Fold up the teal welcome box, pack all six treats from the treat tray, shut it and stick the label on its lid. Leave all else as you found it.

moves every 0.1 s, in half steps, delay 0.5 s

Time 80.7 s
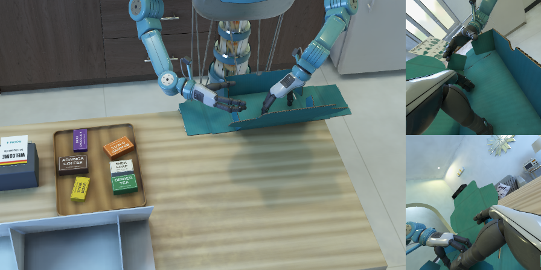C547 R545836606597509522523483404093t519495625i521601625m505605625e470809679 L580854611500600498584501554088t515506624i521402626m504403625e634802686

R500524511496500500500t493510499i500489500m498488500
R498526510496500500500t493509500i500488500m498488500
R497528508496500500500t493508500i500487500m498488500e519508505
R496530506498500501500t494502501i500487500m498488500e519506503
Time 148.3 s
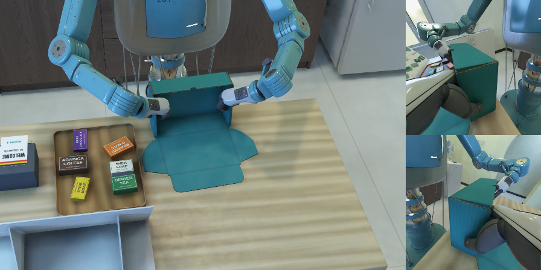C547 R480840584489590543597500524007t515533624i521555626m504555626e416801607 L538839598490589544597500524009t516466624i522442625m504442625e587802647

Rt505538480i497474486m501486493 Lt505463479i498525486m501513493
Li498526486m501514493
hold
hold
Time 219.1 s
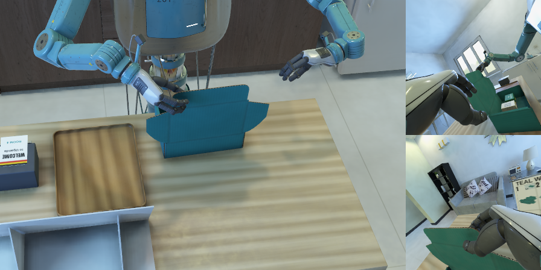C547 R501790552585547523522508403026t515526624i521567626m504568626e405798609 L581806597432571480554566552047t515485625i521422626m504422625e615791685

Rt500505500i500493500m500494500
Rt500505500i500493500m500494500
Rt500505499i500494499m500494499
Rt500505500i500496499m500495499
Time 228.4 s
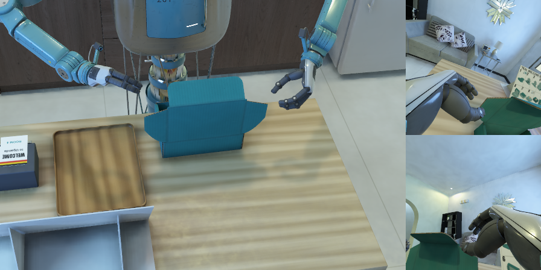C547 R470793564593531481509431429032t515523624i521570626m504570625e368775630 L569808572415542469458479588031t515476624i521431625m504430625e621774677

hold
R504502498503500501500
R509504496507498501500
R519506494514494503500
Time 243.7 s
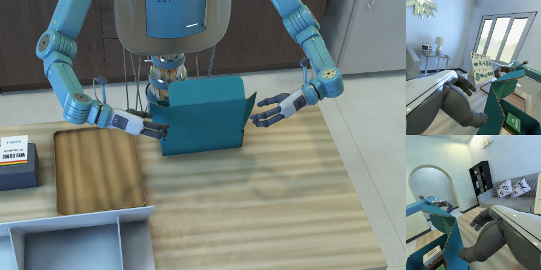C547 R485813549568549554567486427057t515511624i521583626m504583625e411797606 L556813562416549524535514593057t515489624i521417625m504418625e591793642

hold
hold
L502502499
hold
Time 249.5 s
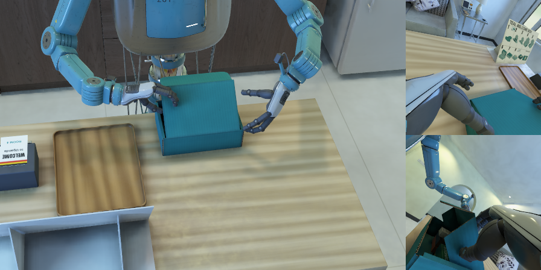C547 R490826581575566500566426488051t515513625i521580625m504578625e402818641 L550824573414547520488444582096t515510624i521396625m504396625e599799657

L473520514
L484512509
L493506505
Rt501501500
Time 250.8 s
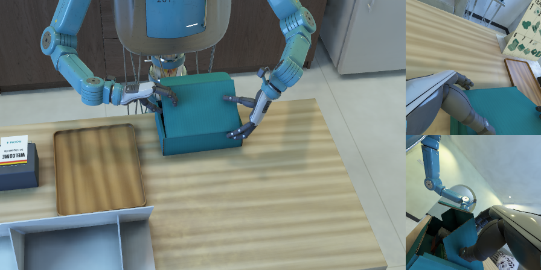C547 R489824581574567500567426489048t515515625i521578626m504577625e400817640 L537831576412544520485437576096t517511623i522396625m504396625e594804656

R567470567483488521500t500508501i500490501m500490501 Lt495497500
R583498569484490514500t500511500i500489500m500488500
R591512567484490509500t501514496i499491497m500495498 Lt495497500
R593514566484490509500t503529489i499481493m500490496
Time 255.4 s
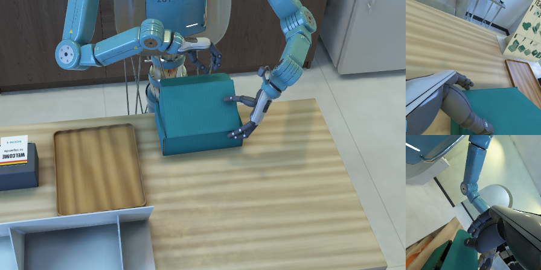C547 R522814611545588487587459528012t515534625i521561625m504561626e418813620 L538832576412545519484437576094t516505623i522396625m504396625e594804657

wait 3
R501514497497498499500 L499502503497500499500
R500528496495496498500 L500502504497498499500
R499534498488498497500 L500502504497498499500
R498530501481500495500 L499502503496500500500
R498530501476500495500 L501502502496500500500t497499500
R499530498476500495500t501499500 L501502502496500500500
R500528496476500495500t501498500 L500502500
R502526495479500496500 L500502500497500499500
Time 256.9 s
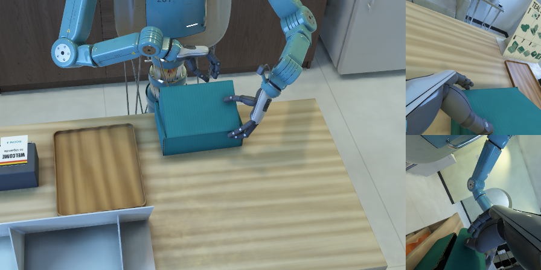C547 R522823610549582471585462537011t515535624i521561625m504561626e413816627 L538832577413546516483441579094t516505624i521396625m504396625e595805660

R500518491486500497500t499495501 L501502502495500498500
R500516496493500499500 L501504502493500499500
R502520499495500498500t498495501 L500506504490500498500
R501524502495500498500t498495501 L500506504485500496500
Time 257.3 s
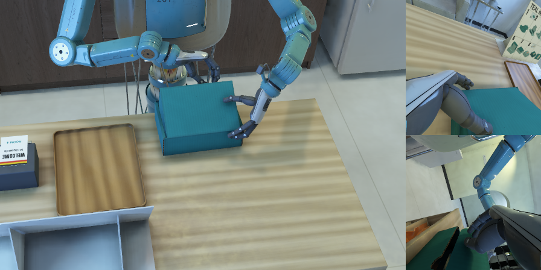C547 R522828607552574458584466543011t516535624i521561625m504561626e410817630 L538833577413547515483443580094t515505624i521396625m504396625e595805661

R499524503495500498500e498508521 L500506504485500496500
R499520503496500500500e499508518 L500506504488500497500
R500512500e500504509 L499504503493500499500
R500504500t498497501
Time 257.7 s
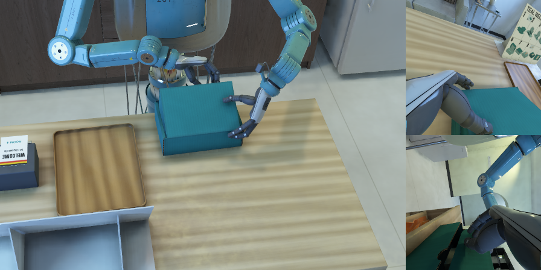C547 R523831606553570453583468546012t516534624i521561625m504561625e409817632 L538833578413548513482447583094t516505624i521396625m504396625e596806663

hold
hold
hold
hold
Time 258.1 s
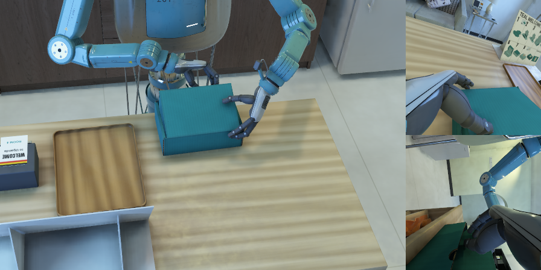C547 R522835607554568450583469547014t516532624i521561625m504561625e409819635 L538834578415551508481455587094t517505624i521396625m504396625e596807666

R488492523t498498500 L497502499
R473482547 L497502499497502499500t497499500
R454474544 L498502501496502500500
R444474527t500501500 L496506502493500499500
R434474509t501502500 L498510505488500497500t496499500
R429472498 L495514509482500495500
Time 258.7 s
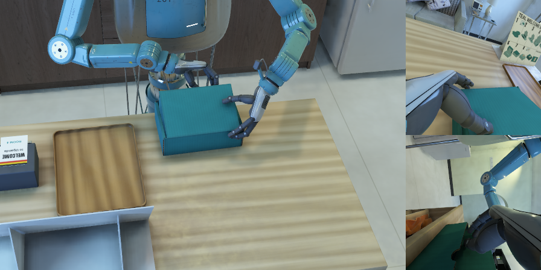C547 R522835608554568450583469547014t515532625i521561625m504561625e408819636 L538834578414551508481455587094t517505624i521396625m504396625e596807666

R430470489504502498500 L497514508478500494500
R431472482507506497500 L499514507478500494500t495499500
R430474476514512496500 L499516507481500495500
R431478471521516493500 L498516505483500496500
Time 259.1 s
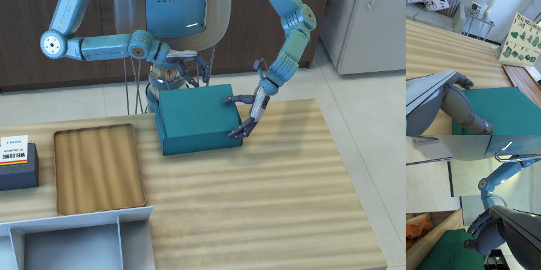C547 R512830615554568450583469547015t514531625i521561625m504561625e396815641 L538834578415552507482458589095t518506623i522396625m504396625e596808667

R435486465528520490500 L500514504486500497500
R437494460534526487500 L499512503490500498500
R439500455538530488500 L499510503495500498500t496500500
R442502453540530487500 L500510500
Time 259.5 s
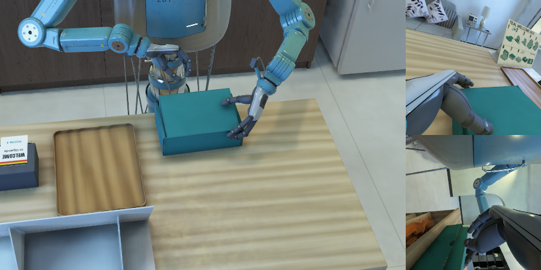C547 R495823612553570451584465541013t515533625i521561625m504561625e381803640 L537837580417555499481473594093t516505624i522396625m504396625e596810673

R445502454542530486500 L500508500
R448502457540530487500 L500502500t496500499
R456500465535526489500 L506494499
R463500470529522492500e487442480 L511486495t497500500
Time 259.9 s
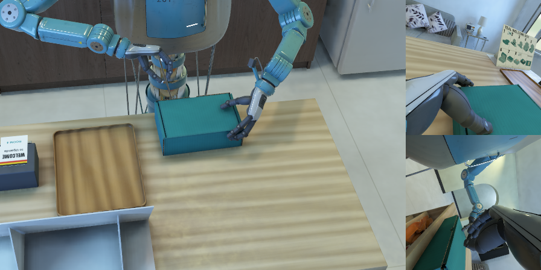C547 R483822606551575458586453520013t515533625i521561625m504561625e369788642 L537839580417556495480479596093t515504624i521396625m504396625e595811675

R463500470525520491500e492438477 L516478493
R469500474517516495500e494456487 L528462494t502504501
L547444497t503505500
L558430503
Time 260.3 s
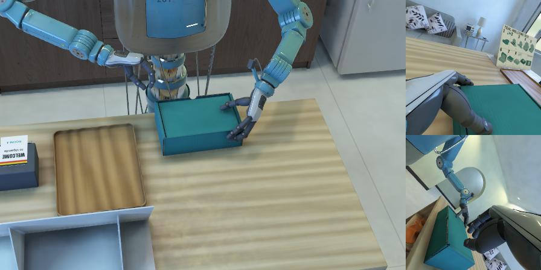C547 R472822597551581471581443486013t515533625i521561625m504561625e364775641 L537840580417556495481479596093t515504624i521396625m504396625e595811675

L558424512
L540444511t501501500
L518474505
hold
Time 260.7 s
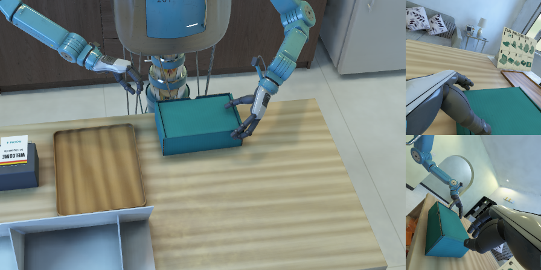C547 R465822593552582477575443467013t515533625i521561625m504561625e363766638 L543832579417556495480480596096t514508624i522396625m504396625e600808674

hold
hold
R458498484496512495500t500497500i500503500m500503500 L501498493489518490500t500496501i500507501m500504500
R416496469490526491500t500491500i500509500m500509500 L502496484480538478500t500491501i500512501m500509500
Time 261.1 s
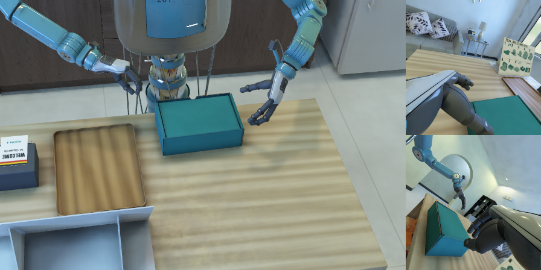C547 R465822593552582477575443467013t515533625i521561625m504561625e363766638 L552821580417556495480480596096t515510624i522396625m504396625e606802676

R401498465487532490500 L500494480475546474500t500488500i500513500m500512500
R405500463487534490500 L499496483475546472500t500489500i500511500m500512500
R407498462489534490500 L501494482475546472500t500491500i500511500m500512500
R405498463489534490500 L501494482475548472500t500489500i500512500m500512500
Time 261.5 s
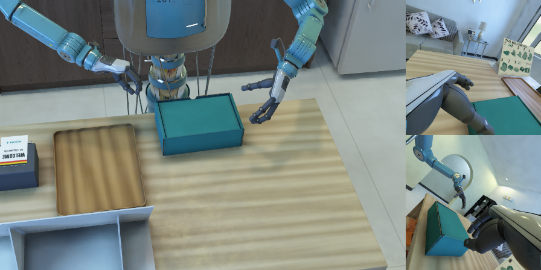C547 R460822590552581472572441464016t515531625i521563625m504562625e362764639 L552820580420560499488486598093t515508624i521401625m504399625e606801675

R404500466488534492500 L499494483475548472500t500489500i500512500m500512500
R402502466488534492500 L498494486476546471500t500490500i500512500m500512500
R401504465487534490500 L500492485476546471500t500491500i500512500m500512500
R402506462487534490500 L500492485475546474500t500490500i500513500m500512500
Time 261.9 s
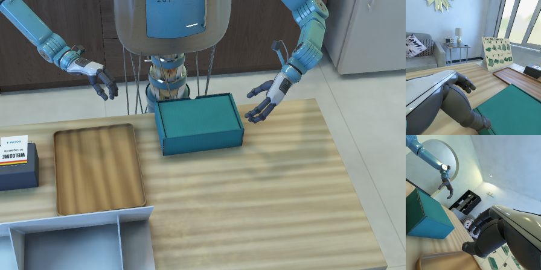C547 R439821582549573453557432454031t515524625i521570625m504570625e360753644 L553820576435576511521503598064t516494625i521417626m504414625e604799665

R405508459487534490500 L500494485475546474500t500490500i500506500m500512500
R407506458487534490500 L501494487475548472500t500489500i500505500m500505500
R407504458489534490500 L501494487475548472500t500495500
R406502460490534491500 L501494487475546474500t500490497i499509497m500504498
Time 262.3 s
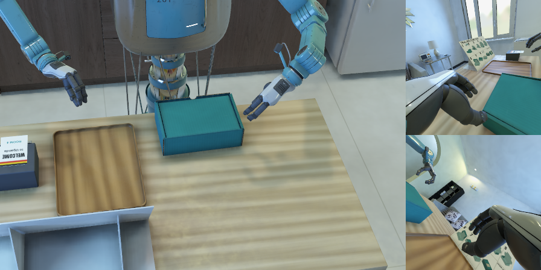C547 R421821575542566438543425449031t515524625i521570625m504570625e359749645 L553819573454588515550511586039t516483625i521430626m504428625e601795655

R409502461488534492500 L501496488475546474500t500498500i500501500m500503500
R419504464488532492500 L502498490477544473500t500494498i500503499m500502499
R450504476493520494500 L499500494486528482500t501484495i500509497m500504498
R483500490 Lt500499500i500499500m500500501
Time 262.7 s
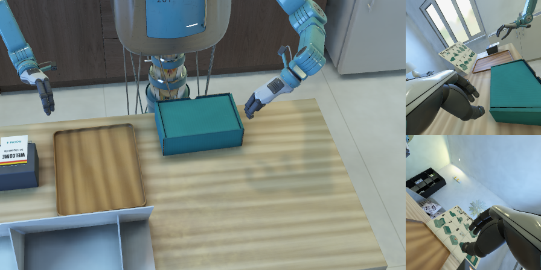C547 R400821566529558424525418448031t515524625i521570625m504570625e359753644 L554818570477597510578512561019t516471625i521438626m504437625e598790646

Lt500494499i500503499m500503500
R502500499500502500500 Lt499508503i500493502m500498501
hold
hold
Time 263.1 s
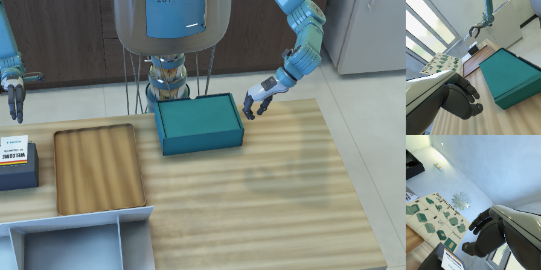C547 R383822559516550415510414450031t515524625i521570625m504570625e360757644 L555818568495600498594505534000t516459621i521447623m504442624e596786641

B496500500
B483498500
L501498502 B469495500
B462493500
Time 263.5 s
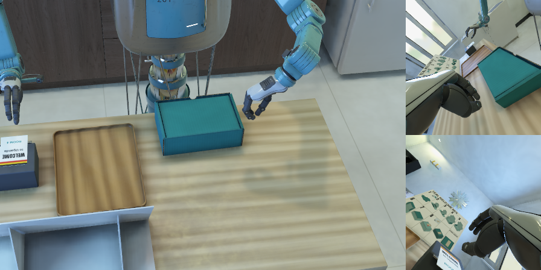C547 R383822559515550415509414450031t515524625i521570625m504570625e360757644 L555818568495600498594505534008t515464624i521441625m504441625e596786641

R498498505 B466493500
B480496500
hold
hold
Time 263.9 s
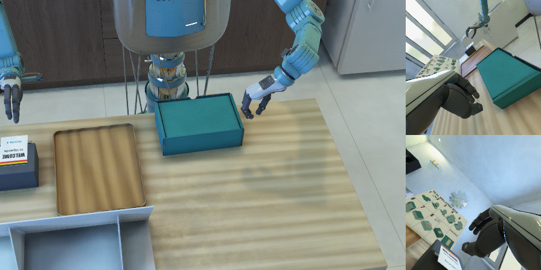C547 R381822564515551415509414450031t515524625i521570625m504570625e357758650 L553818573495600499594505534012t515467624i521440625m504440625e593786647

hold
hold
hold
hold
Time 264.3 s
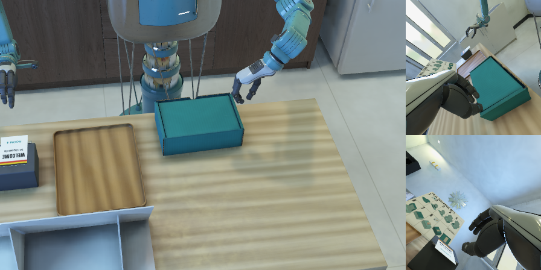C547 R377821574515550415509414450031t515524625i521570625m504570625e353757659 L549818583495600498594505534012t515467624i521440625m504440625e589786656

R501506497
R502536490
R506570480
R512586467
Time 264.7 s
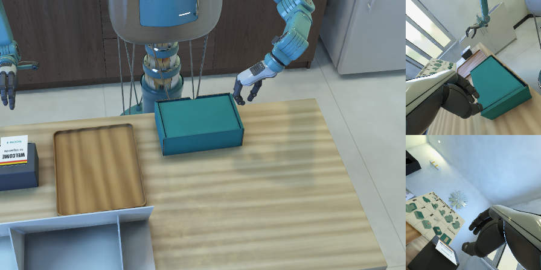C547 R377821574515550415509414450031t515524625i521570625m504570625e353757659 L549818583495600498594505534012t515467624i521440625m504440625e589786656

R514578461
R508546474500500500500
R503516492
hold
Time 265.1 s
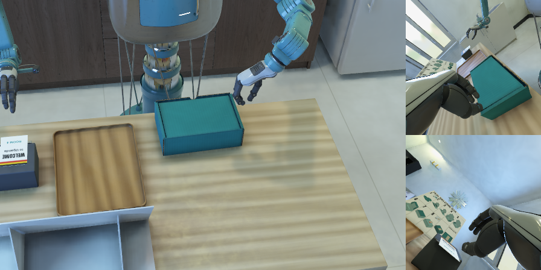C547 R378831571515550415509414451031t515524625i521570625m504570625e355765657 L549818583495600498594505534012t515467624i521440625m504440625e589786656

hold
hold
R504502479
R508502457
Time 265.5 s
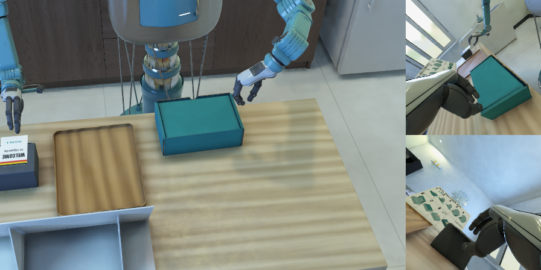C547 R379839566515550415509413451031t515524625i521570625m504570625e359777655 L549818583495600499594505534012t515467624i521440625m504440625e589786656

R510500452
R508498459
R506500473
R504500485
hold
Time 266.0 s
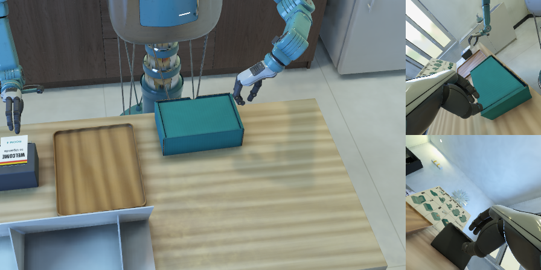C547 R380840564515550415509413451031t515524625i521570625m504570625e360779654 L549818583495600498594505534012t515467624i521440625m504440625e589786656

hold
hold
Rt501507500i500495500m500495500
hold
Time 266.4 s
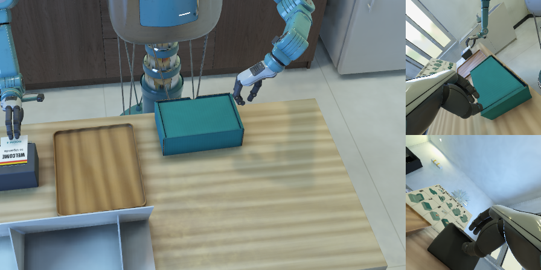C547 R381840556515550415509414451031t515524625i521570625m504570625e362782651 L549818583495600499594505534012t515467624i521440625m504440625e589786656

Rt500507500i500495500m500494500
Rt500505500i500495500m500494500
Rt500505500i500495500m500494500
Rt500505500i500495500m500494500
Rt500506500i500495500m500494500
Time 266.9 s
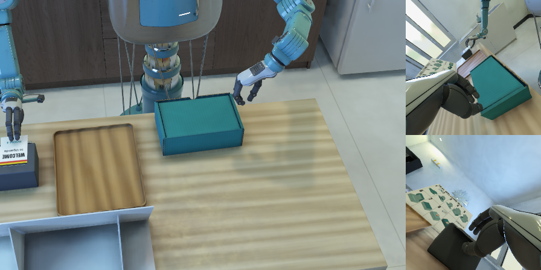C547 R381840556515550415509413451023t515528625i521566625m504566626e362782651 L549818583495600499594505534012t515467624i521440625m504440625e589786656

Rt500506500i500495500m500494500
Rt500506500i500495500m500494500
Rt500506499i500494500m500499499
Rt500503499
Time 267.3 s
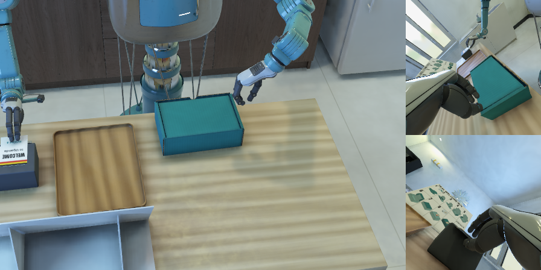C547 R381840556515550415509413451012t515534625i521561625m504560626e362782651 L549818583495600499594505534012t515467624i521440625m504440625e589786656

Rt500507498i500497499m501495498
Rt501511496i500494497m501493498
Rt501514495i499492496
R501504497m500493497
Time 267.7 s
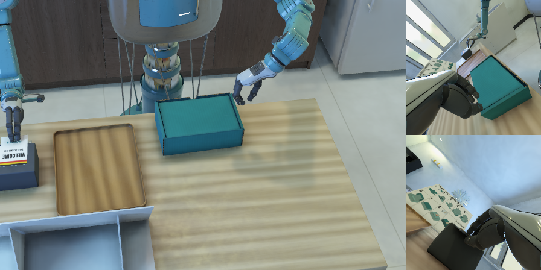C547 R381839556515550415509413451002t515538625i521556626m504556627e362782651 L549818583495600498594505534012t515467624i521440625m504440625e589786656

hold
Rt501511496
R499504498i500492497
R499498498
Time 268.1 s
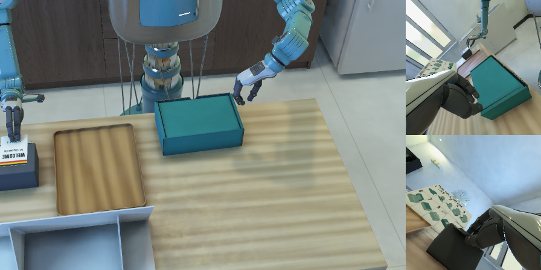C547 R381839556515550415509413451000t515541624i521555626m504555626e362782651 L549818583495600498594505534012t515467624i521440625m504440625e589786656

R499490498
R501484497
R502476499
R498464501
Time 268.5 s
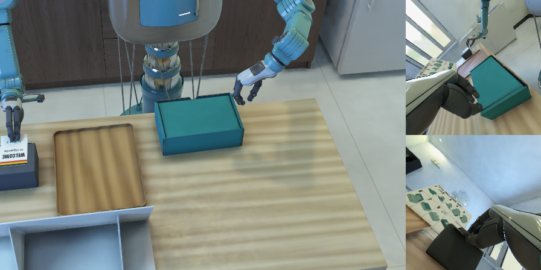C547 R381839556515549414509413451000t515542624i520554625m504555626e362782651 L549818583495600498594505534012t515467624i521440625m504440625e589786656

R496456502
R496446502
R498440501
R499436503
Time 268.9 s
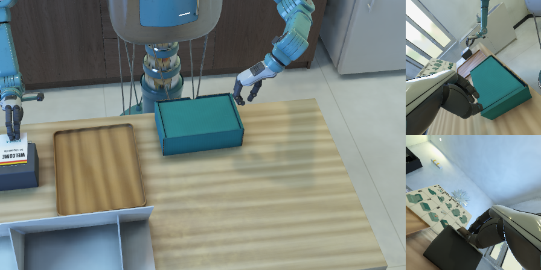C547 R382836555515550415509413451000t515542624i521553625m504554626e360779652 L549818583495600499594505534012t515467624i521440625m504440625e589786656

R501436502
R500438500
R500448500
R500470500
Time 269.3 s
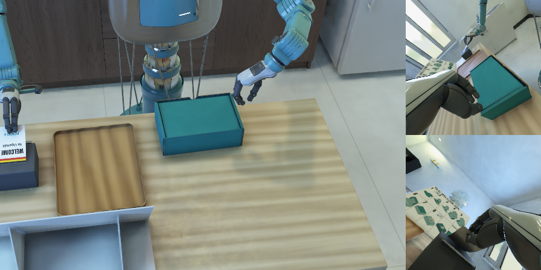C547 R381825555515550415509414451000t515543624i521553625m504553626e357770654 L549818583495600499594505534012t515467624i521440625m504440625e589786656

hold
R500500500
hold
hold
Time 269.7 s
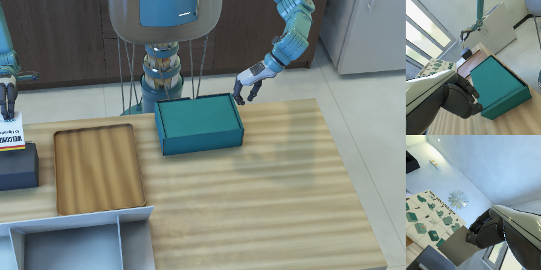C547 R381812556515550415509414450000t515543624i521553625m504553626e354760656 L549818583495600499594505534012t515467624i521440625m504440625e589786656

hold
R541502513
R583502525
R604500529
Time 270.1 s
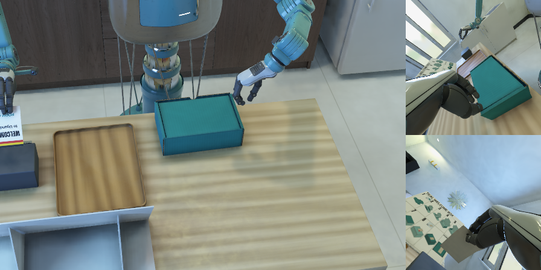C547 R381811556515550415509414451000t515543624i521553625m504553626e354759657 L549818583495600499594505534012t515467624i521440625m504440625e589786656

R604500524
R604502524500498500500
R605500526
R604500529
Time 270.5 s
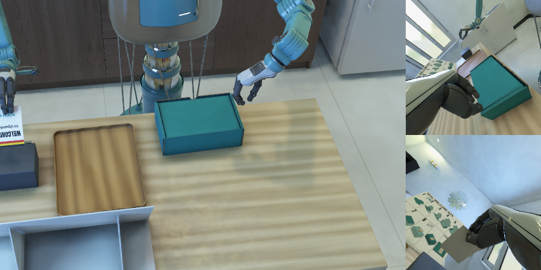C547 R386811558515550415509413451000t515542624i521553625m504553626e354759656 L549818583495600499594505534012t515467624i521440625m504440625e589786656

R605500530e521552478
R604500529e529558472
R605502526500498500500
R604504524
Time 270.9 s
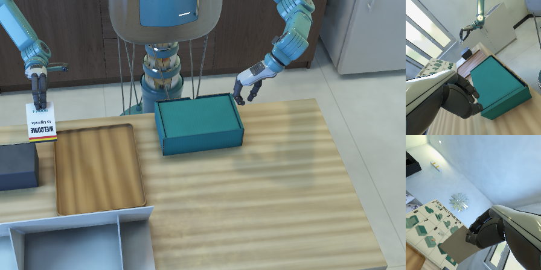C547 R411811564515550415509414451000t515542624i521553625m504553626e356767654 L549818583495600499594505534012t515467624i521440625m504440625e589786656

R604502522
R606502523
R608500527500498500500
R609500529
